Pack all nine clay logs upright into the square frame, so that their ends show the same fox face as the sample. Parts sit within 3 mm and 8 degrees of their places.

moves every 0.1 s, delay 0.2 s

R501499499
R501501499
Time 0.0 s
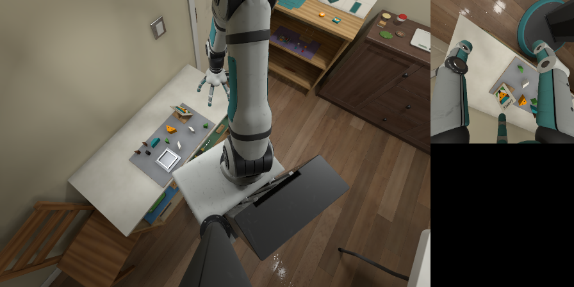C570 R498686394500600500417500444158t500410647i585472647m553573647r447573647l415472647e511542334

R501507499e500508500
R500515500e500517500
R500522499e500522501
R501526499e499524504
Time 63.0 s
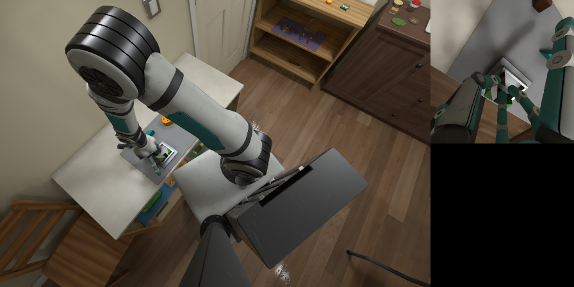C570 R421704314500600502574498567021t500482647i613463629m511515646r489515647l388464630e463549301

R531499537500491501500
R533500542500490501500i502499498
R534500543500490500500
R534500543500489500500
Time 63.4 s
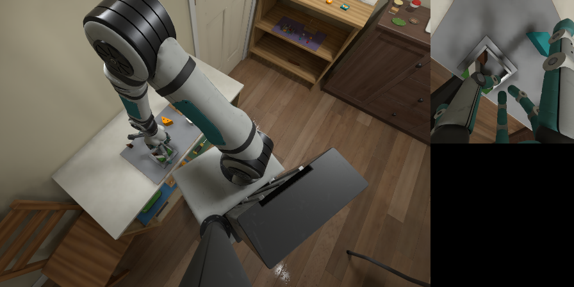C570 R432703328499600502566499575021t500482647i611464631m511515646r489515647l388464630e469547308

R534500542501489500500i500500499
R534499542501490501500
R532499541501490501500
R529501540501490500500
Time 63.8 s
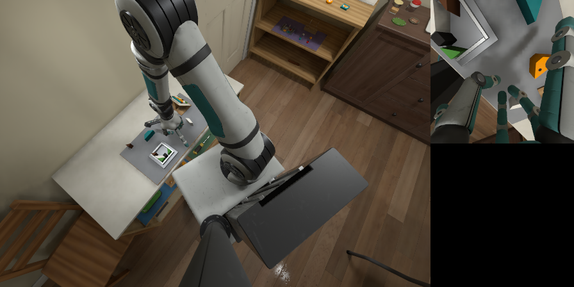C570 R446703347498600501553500585021t500482647i612463630m511515646r489515647l388464630e476546320

R524503533501492500500i500500501
R518503523500494500500
R511502513i500500501
R506500506
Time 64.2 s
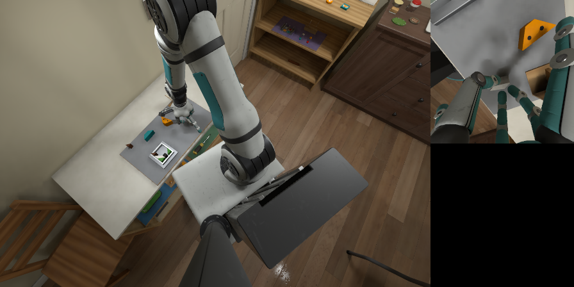C570 R457704363497600501541500591021t500482647i613463629m511515646r489515647l388464630e484548330

R502499502
R501499500501499500500i501500499
hold
hold
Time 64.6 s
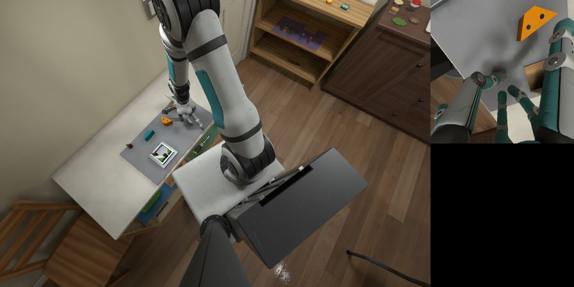C570 R459705366497600501540500592021t500482647i612464630m511515646r489515647l388464630e486549332

R501500500t500498500m500501500r499501500
R501501500
R500504500
R500507500
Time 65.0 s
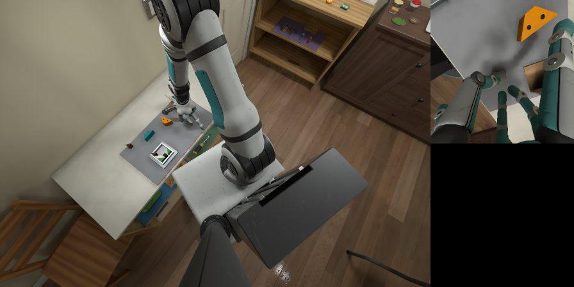C570 R459705366497600501539500592022t500481647i611464631m511515646r489515647l388464630e486549332

R501510500
R501511500
R501510500
R501508499
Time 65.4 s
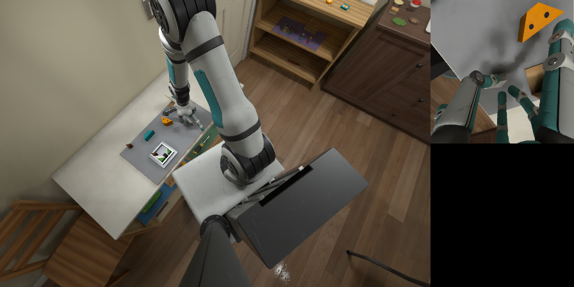C570 R459709366497600501539500592024t500480647i611464631m511516646r488516647l388464630e484551334

R501505499
R501503500
hold
hold
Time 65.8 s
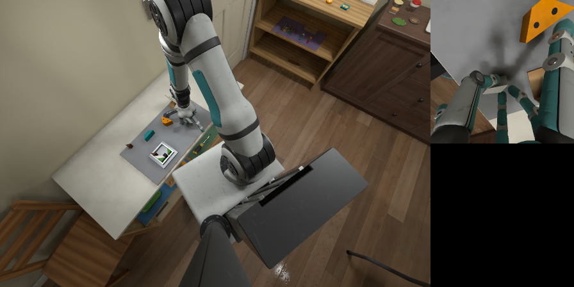C570 R459712366497600501539500592024t500480647i611464631m511516646r488516647l388464630e482554336

hold
Rt500504500m498498500r503497500
Rt500505500m497496500r503496500
Rt500505500r504495500
Rt500505500m497496500r504495500
Rt500505500m497496500r504495500
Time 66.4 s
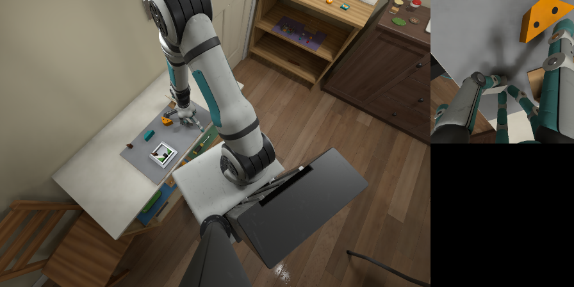C570 R459712366497600501539500592021t500482647i611464631m511515646r489515647l388464630e482554337

Rt500501500m497496500r501499499
Rm497496500
Rm497495500
Rt500500499m496494501
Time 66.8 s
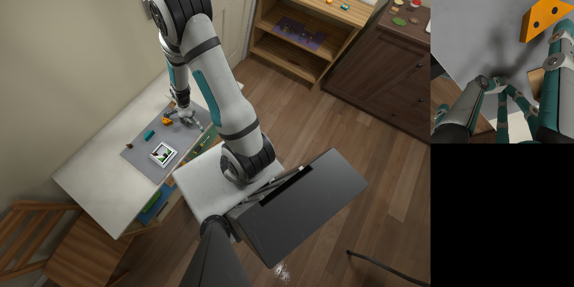C570 R459712366497600501539500592011t500486648i611464631m507510647r492512648l388464630e482554337

Rt500505498m498498498r502496498
Rt500509496i499500500m497496495r504494497l503501503
R501497500t500512494i496501504m496494493r506492495l506502505
R500492499t500510495i493502505
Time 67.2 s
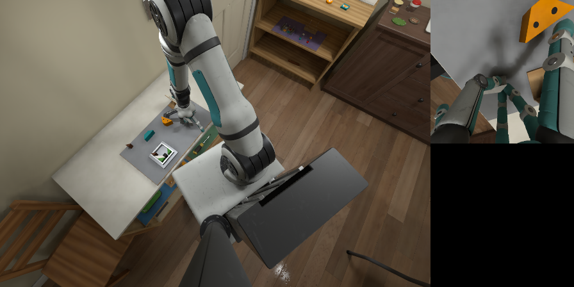C570 R459712366497600501539500592009t500485647i611464631m505507649r492512647l388464630e482554337

R499480497500501500500i494502505l506502505
R497465493i494502505l506502505
R491458484500503500500i494502504l506502504
R483461472500505500500i496501503r504491495l506502504
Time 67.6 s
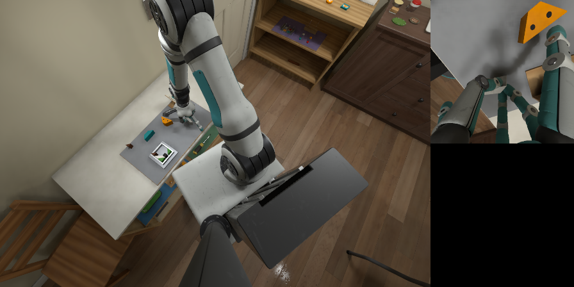C570 R459708366497600502539500592007t500487647i604466636m505507646r492512647l394466634e484551334

R477472463499507500500i497501502l507502504
R473486459499508500500i497501502l507502504
R471496457499509500500i499500501m496494496l507502504
R470502455499509500500i499500500l506502503
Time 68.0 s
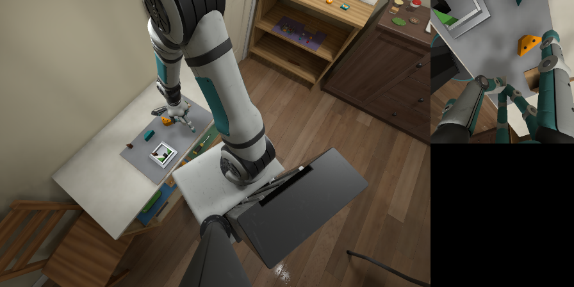C570 R451692355497600502546500589007t500487647i600468640m505507646r492511647l401468640e487540319

R472508456499508500500l506502503
R473514459499508501500
R477515466499507501500i497501502m496495496
R485513476499505501500i495502503
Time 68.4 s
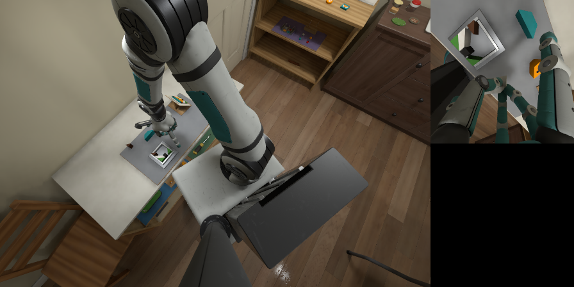C570 R440692338498600502556499583007t500487647i597468641m505507646r492511647l408470643e480540310

R492509487
R497503495i498501501r505491495
R500500498500500500500
Rt500508495i499500500
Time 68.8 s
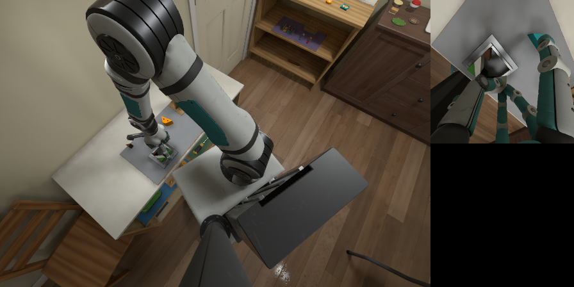C570 R431699325498600502563500577007t500487647i593470644m505507646r492511647l411471645e472544306

hold
Ri498501501
Ri497501501
hold
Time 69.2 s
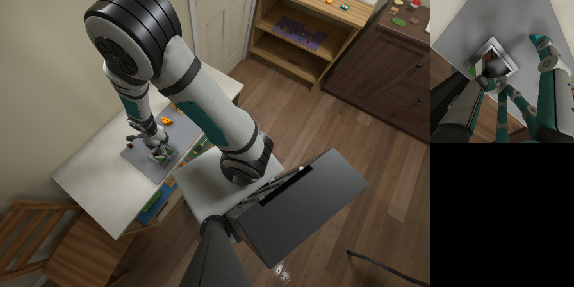C570 R431699324498600502563500577007t500487647i592470644m505507646r492511647l411471645e471544306

R502499500
hold
hold
R502499500
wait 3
R501501500498501499500
R500504501497501497500
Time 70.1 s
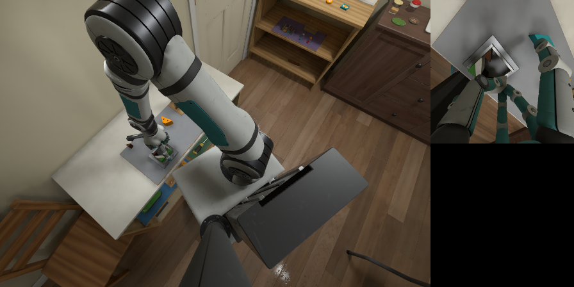C570 R431699324498600502563500577007t500487646i589471645m505507646r492511647l411471645e472544306

R500507501498501497500
R501509500
R502510500m497496497r505490494
R503509500500501500500
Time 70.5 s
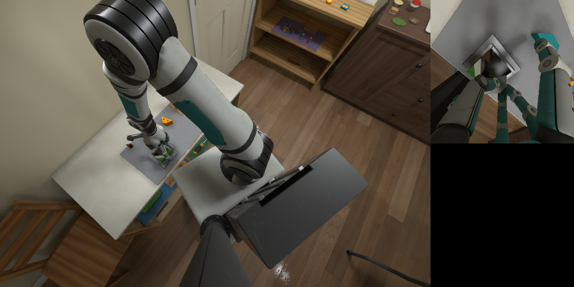C570 R431702324501600499564500577007t500487646i589471645m505507646r492511647l411471645e469546308

R504507499500502500500
R504505499500504501500
R505505499500506500500
R506505499500507500500
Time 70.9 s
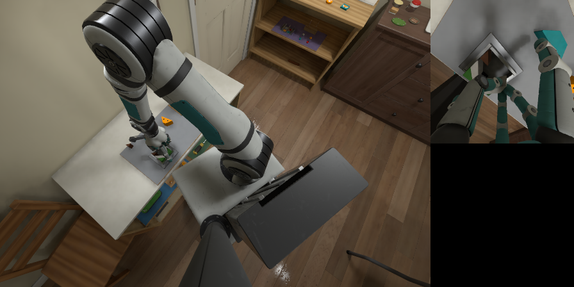C570 R431706324501600499566500575007t500487647i589471645m505507646r492511647l411471645e467549309

R505504499500507500500
R505503499500507500500
R505502499500506500500
R504502499500505500500
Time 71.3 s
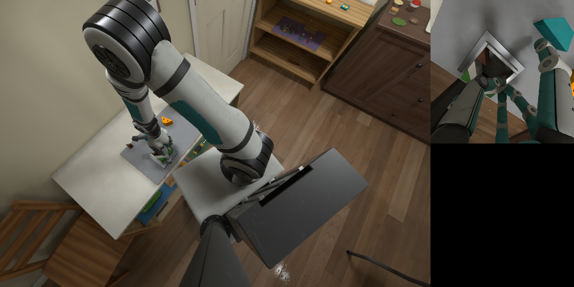C570 R433708324501600498573500569007t500487646i589471645m505507646r492511647l411471645e466550310

R503502499500504500500
R503501500
R502501500500501501500
R502502500
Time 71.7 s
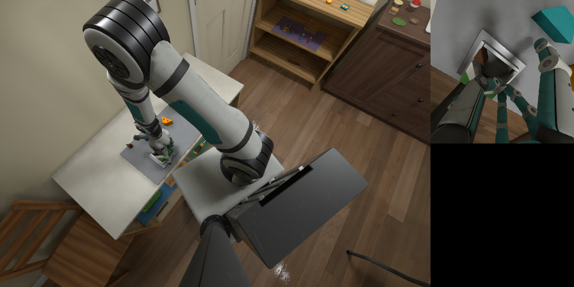C570 R434709324501600498578500562007t500487646i589471645m505507646r492511647l411471645e465551310

R502502500
R501501499
hold
hold
